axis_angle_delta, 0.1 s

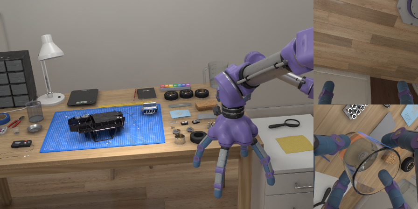R 757 -431 134, 50 -13 -86, 43 -82 37, 75, tips 0 -47 179, 48 0 178, 0 48 178, -46 0 178. L 444 406 320, 0 0 -100, 0 -100 0, 195, tips 0 110 179, 110 0 179, 0 -110 179, -110 0 179. Camera 103 1383 1010, 46 -78 -42, -87 -48 -6

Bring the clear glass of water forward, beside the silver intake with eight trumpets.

right position: -0.9 4.8 -0.1; rotation: 0.08 0.08 0.99 4.5; gripper: 6.0; thumb: 0.0 1.7 -0.5; index: -2.2 0.2 -0.7; middle: 0.2 -2.2 -0.7; ring: 2.1 0.0 -0.8
left position: 0.0 0.0 0.0
